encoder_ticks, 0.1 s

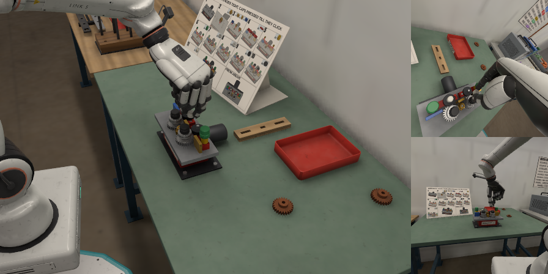R joints -32 -7 117 -61 76 68, 505 137 167, -2 -1 -100, 75 -67 -1, 3, tips 22 49 176, 23 82 178, 9 65 89, -14 61 79, -31 59 72. Torso joints 392. Base. Camera 358 -676 755, 17 75 -64, 98 -22 0
1682,1972,3383,1354,2917,2822,3,22,49,176,23,82,178,9,65,89,-14,61,79,-31,59,72,392,0,0,2048

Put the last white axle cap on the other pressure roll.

1694,1989,3398,1360,2845,2844,0,22,59,173,24,71,175,9,64,89,-14,61,79,-30,59,72,392,0,0,2048
